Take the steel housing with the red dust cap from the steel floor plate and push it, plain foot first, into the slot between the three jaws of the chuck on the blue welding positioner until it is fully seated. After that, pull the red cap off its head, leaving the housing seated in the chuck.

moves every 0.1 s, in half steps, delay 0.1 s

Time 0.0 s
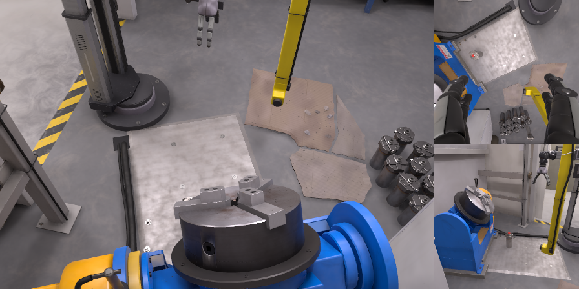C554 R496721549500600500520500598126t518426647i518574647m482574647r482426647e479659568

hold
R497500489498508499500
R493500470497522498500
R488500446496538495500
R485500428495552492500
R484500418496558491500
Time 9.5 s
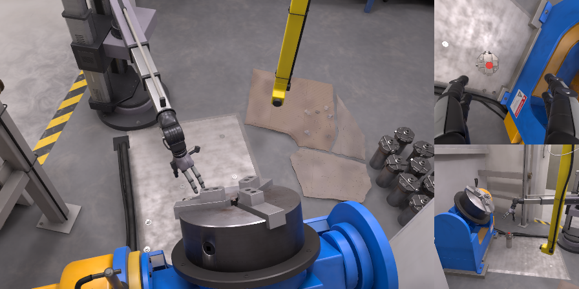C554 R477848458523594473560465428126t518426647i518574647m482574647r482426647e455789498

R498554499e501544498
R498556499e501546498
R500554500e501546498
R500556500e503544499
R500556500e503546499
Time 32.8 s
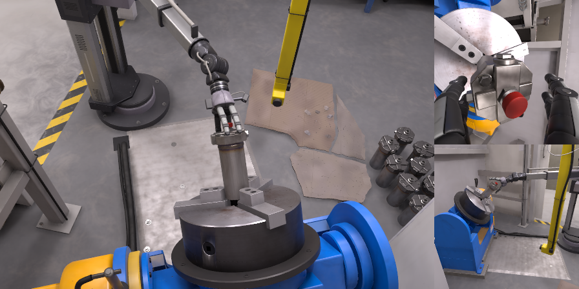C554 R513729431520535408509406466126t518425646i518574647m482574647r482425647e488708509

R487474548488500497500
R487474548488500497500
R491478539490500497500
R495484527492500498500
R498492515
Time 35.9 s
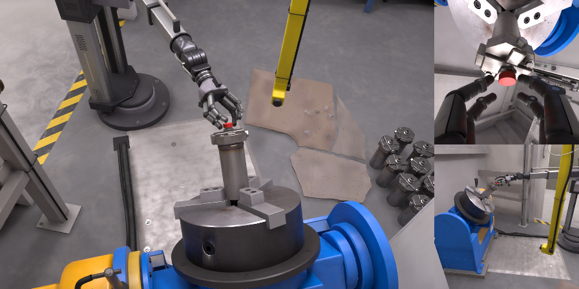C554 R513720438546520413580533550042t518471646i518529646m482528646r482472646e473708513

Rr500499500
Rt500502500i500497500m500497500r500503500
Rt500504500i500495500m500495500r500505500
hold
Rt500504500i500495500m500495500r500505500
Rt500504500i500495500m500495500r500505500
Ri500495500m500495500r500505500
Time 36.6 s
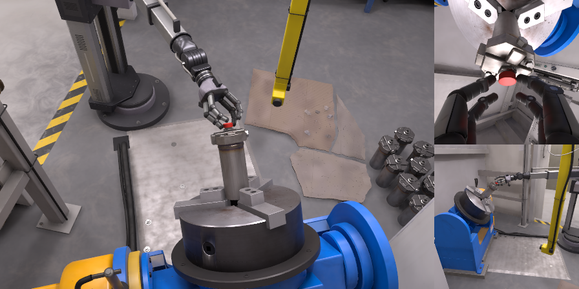C554 R513720438546520413580532550032t518476646i518524647m482523647r482477646e473708513

Rt500504501i500501500m500495500r500505500
Rt500504501i500501500m500495500r500505500
Rt500504500m500495500r500505500
Rt500499500m500495500r500505500
Rm500495500r500505500
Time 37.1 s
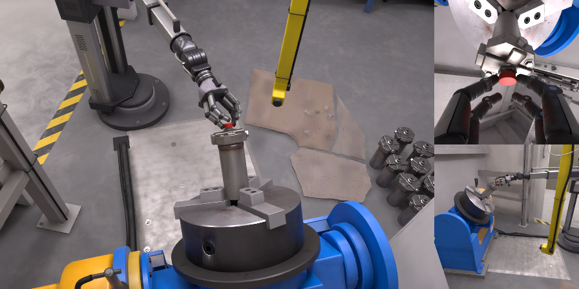C554 R513720438546520413580533550029t518480647i518525647m482515647r482485647e472708513

Rm500495500r500505500
Rm500495500r500505500
Rm500495500r500505500
Rm500495500r500505500
Rt500502500i500498500m500497500r500503500
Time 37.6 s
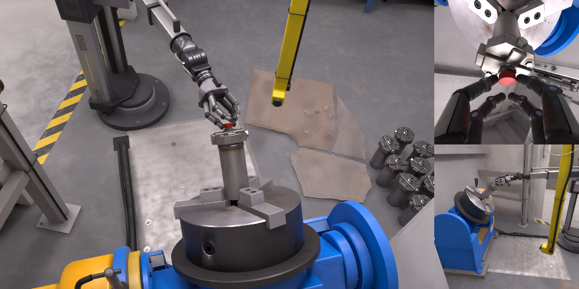C554 R513720438546520413580532550030t518479647i518524647m482508647r482492647e473708513

Rt500515495i500479493m500482491r500518491
Rt500528487i500462481m500466477r500534477
Rt500535479i500452469m500457463r500543463
Ri500453470m500458465r500541465
R501498503i500453470r500541465
R500496504497500501500t500533482i500452470r500541466
R499492506t500530484i500455473m500461469r500539470
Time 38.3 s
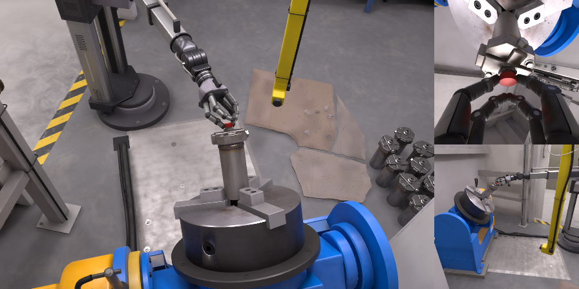C554 R513720438546520413580533550022t519483645i518522646m482505645r482496645e473708513

R498492511497500498500t500531483i500454472m500460468r500540468
R498490511495500497500t500526488i500460479m500466476r500534476
R497488512495500497500t500520491i500468485m500473483r500527483
R494484517493500496500t500517494i500472489m500477487r500523487
R495484520492500498500t500516494i500475490m500479488r500521488
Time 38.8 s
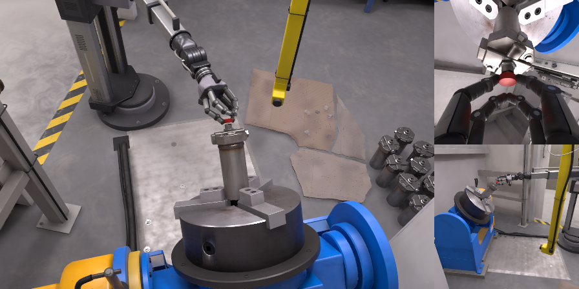C554 R512716442546514412581533548024t519482646i518521646m482505646r482495646e471708517

R497488512494500499500r500521488
R500496504
hold
R500500500
R496500500
R475506499504502498500
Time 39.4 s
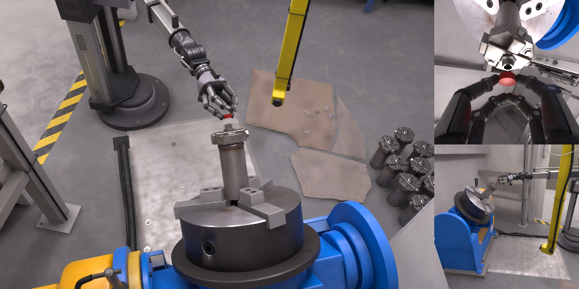C554 R511715443546512412581534548024t519482646i518522646m482505646r482495646e471708519

R451512496508504498500
R425520492513508498500
R410526487516510496500
R398530480519512495500
R399530474518512497500
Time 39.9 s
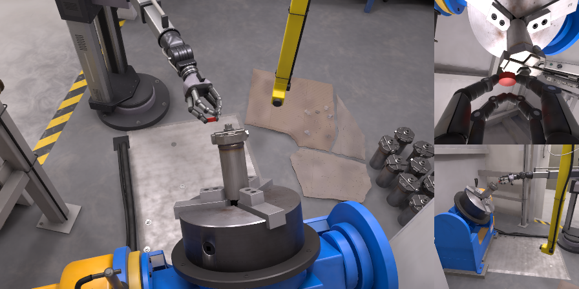C554 R491721440540522411585526545024t519482646i518522646m482505646r482495646e456708518

R401532463518514497500
R405532456519514495500
R412532449519512495500t499519492i501473489m500476486r500523486
R414532441519512495500t499517493i501476490m500479488r500521488
R420532435518512497500i501476490
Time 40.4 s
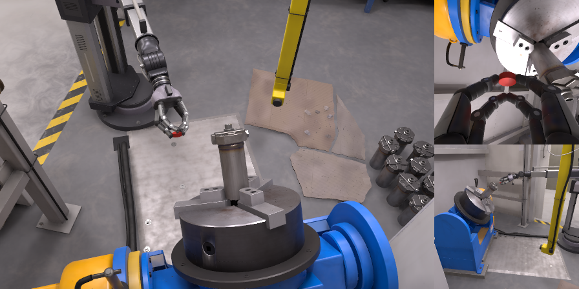C554 R468729430532534412591516539024t518482646i518521646m482505646r482495646e439708506

R422534427520514498500t500517493i501476490
R428532421518514497500i501476490
R435530418519512495500t500519492i501473489m500476486r500523486
R441530413518512497500t500517493i501476490m500479488r500521488
R449528411516512496500i501476490
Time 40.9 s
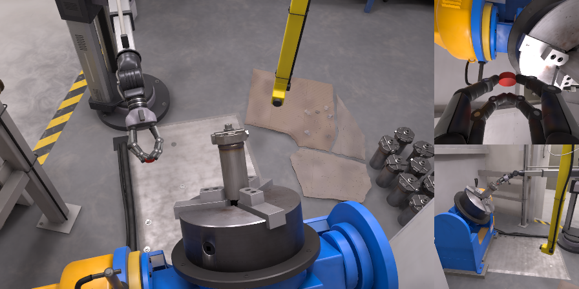C554 R449737409524548416595506531024t518482646i518522646m482505646r482495646e428708483

R453526408516512496500i501476490
R459524414514510497500
R470518430510508499500
R479512450507506500500
R489506475
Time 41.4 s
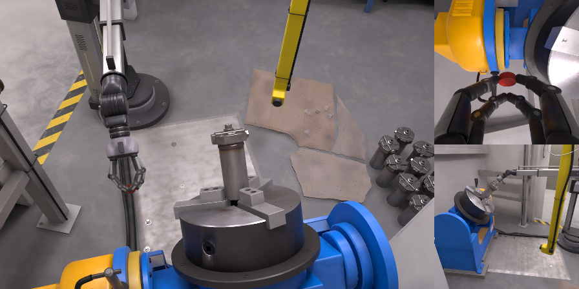C554 R438743388518558421597501523024t518482646i518522646m482505646r482495646e422708460

R498502492
R500500500500500500500
hold
hold
R500504500
R500512500e500512500
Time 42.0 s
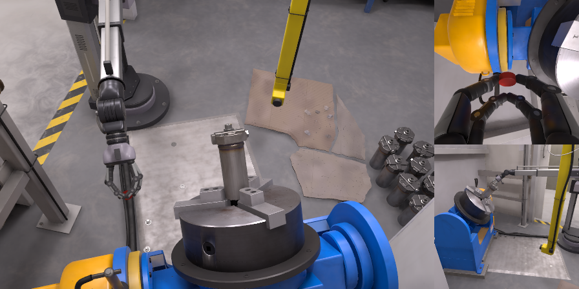C554 R437744386517559421598500522024t518482646i518522646m482505646r482495646e422708459

R500520500e500520500
R500526500e500526500
R500534500e500534500
R500542500e501540498
R501548498e501544498
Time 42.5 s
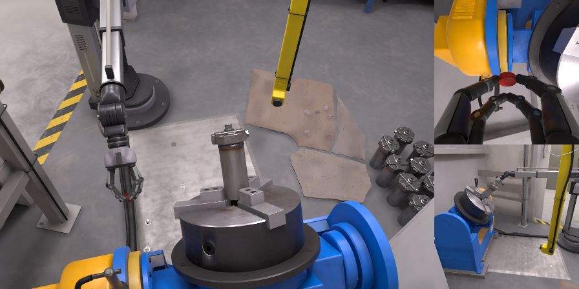C554 R437751386517559421598500522024t518482646i518522646m482505646r482495646e422716459

R501554498e500544496
R500558500e501544494
R500556500e499546497
R500552500e501544498
R500552500e501544498
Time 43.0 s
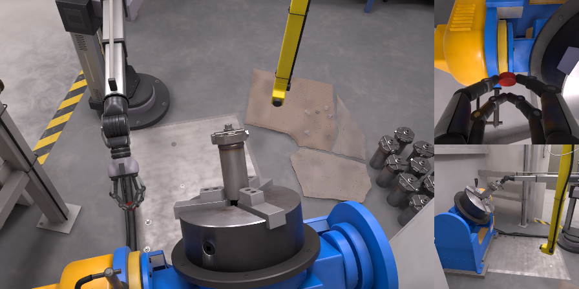C554 R437765386517560422598500522024t518482646i518522646m482505646r482495646e422728458

R500554500e500546500
R502552501e500546500
R502550501e500544500
R500550500e500544500
R500552500e498544499
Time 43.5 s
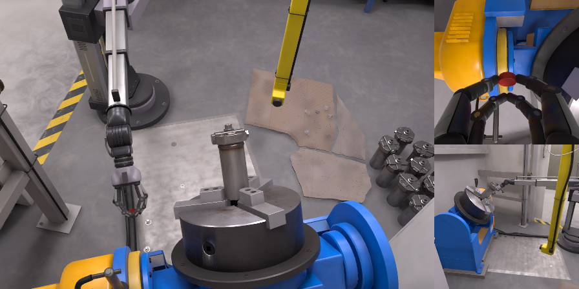C554 R437777386517560422598500522024t518482646i518522646m482505646r482495646e422741458

R499552502e498546499
R500552500e498544499
R500552500e499544497
R500552500e499544497
R500552500e498546499
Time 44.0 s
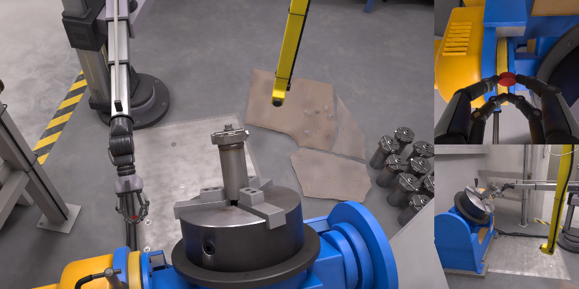C554 R437790386517560422598500522024t518482646i518522646m482505646r482495646e422753458

R500552500e499544497
R500552500e498544499
R500550500e498544499
R500552500e499544497
R500550500e500544500
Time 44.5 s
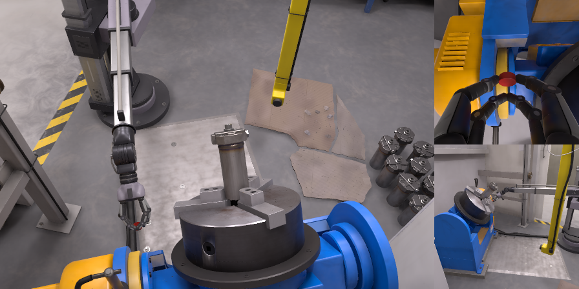C554 R437802386517560422598500522024t518482646i518522646m482505646r482495646e422766458

R500550500e500544500
R500552500e499544497
R500552500e498546499
R500552500e499544497
R500552500e500546500
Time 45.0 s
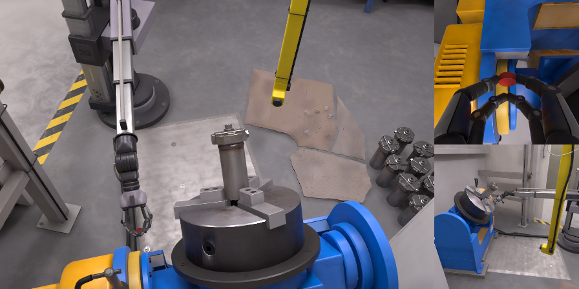C554 R437814386517560422598500522024t518482646i518522646m482505646r482495646e422778458

R500550500e500544500
R500544500e499544502
R500538500e498544503
R500530500e498534503
R500520500e500522500
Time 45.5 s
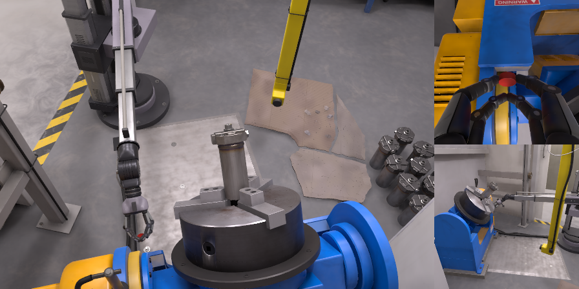C554 R437825386518559421598500522024t518482646i518522646m482505646r482495646e422790459

R500510500e500510500
hold
hold
hold
R526502483503500499500t501517493i499476491
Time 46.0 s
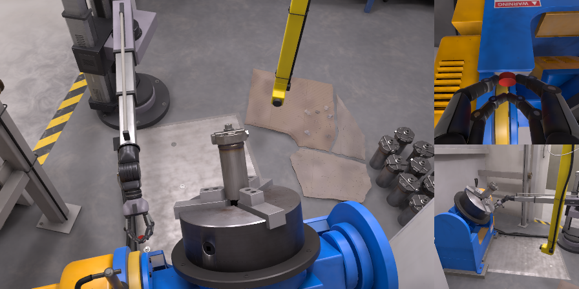C554 R437827386518559421598500522024t518482646i518522646m482505646r482495646e422791459

R553504467
R568508453506500501500
R564512448508500502500
R549516450508500502500
R530516462508500502500
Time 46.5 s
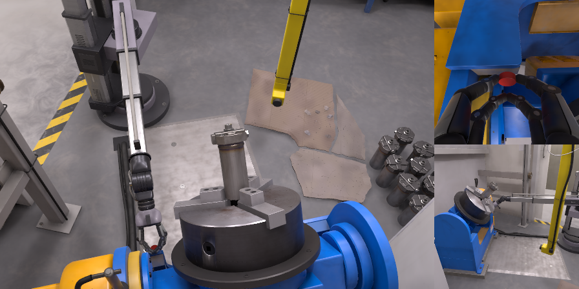C554 R452830373517564425598500522024t519482646i518522646m482505646r482495646e436791445

R516516474511500502500
R507514485511500502500
R501512494509500501500
R499510497506500501500
hold
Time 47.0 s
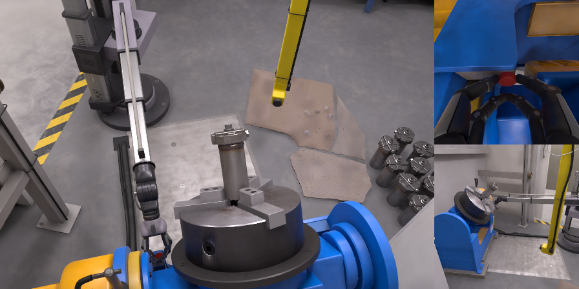C554 R454833371516569430598500522024t519482646i518522646m482505646r482495646e439791438

hold
Rt500514494i500479492m500482490r500518490
R500500500t500505498i500493498m500493497r500506497
Rt500499500i500501500m500501500r500499500
Rt500498500i500501500m500501500r500499500
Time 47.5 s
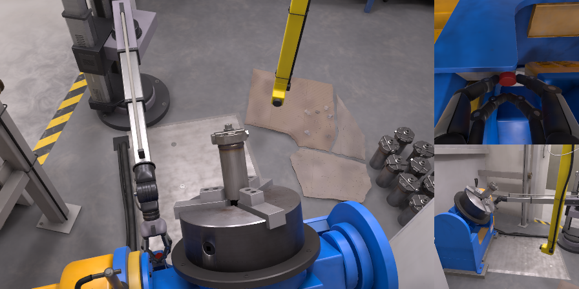C554 R454834371516569430598500522026t519481646i518524647m482506646r482494646e439791438

Rt500498500i500501500m500502500r500499500
Rt500498500i500501500m500502500r500498500
Rt500494500i500505500m500507500r500493500
Rt500487500i500510499m500518500r500482500
Rt500484500m500520500r500480500
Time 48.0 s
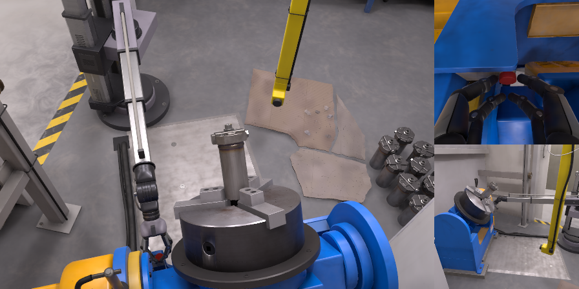C554 R454834371516569430598500522039t518474646i518529647m482514646r482486646e439791438

R500498500498500499500t500486500i500505500
R498492503494500499500t500491500i500500501r500489501
R491482511488500497500t500501500i500497500r500489501
R475468527480500495500t500507500i500496500r500487502
R456460541475500494500t500509501r500488502
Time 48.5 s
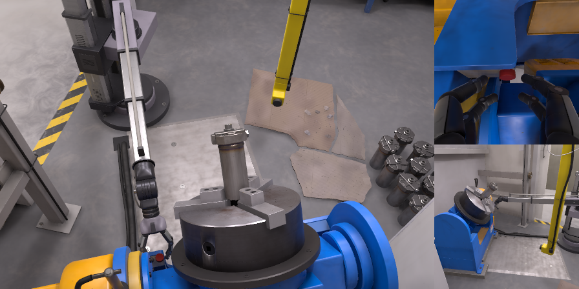C554 R452830373517563425598500522052t518464646i518532647m482529646r482471646e436791444

R439460559475500494500t500506500r500497501
R431464571479500496500t500503500r500503500
R439472573483500497500
R454482564489500498500
R474490538494500499500
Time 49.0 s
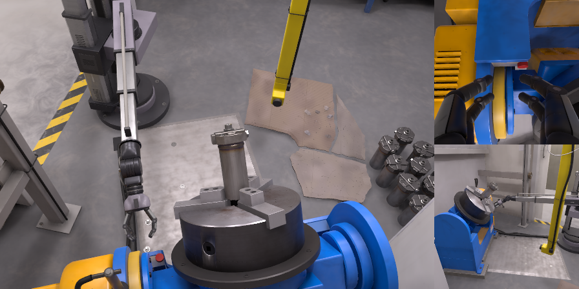C554 R436821391519549415598500522044t518470646i518530647m482529646r482469647e421791467

hold
hold
hold
hold
hold
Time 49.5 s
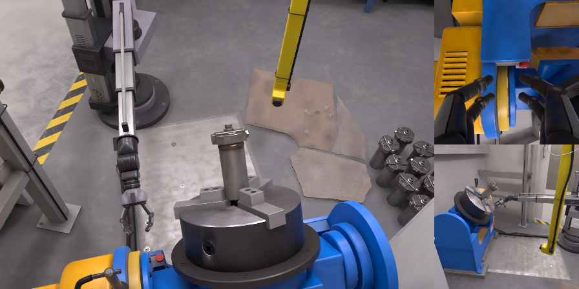C554 R435821392519549415598500522044t518470646i518530647m482529646r482470647e420791469

hold
hold
hold
hold
hold
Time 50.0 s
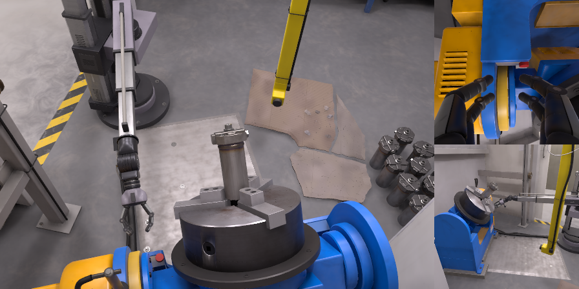C554 R436821392519549415598500522044t518470646i518530647m482529646r482470647e420791469

done
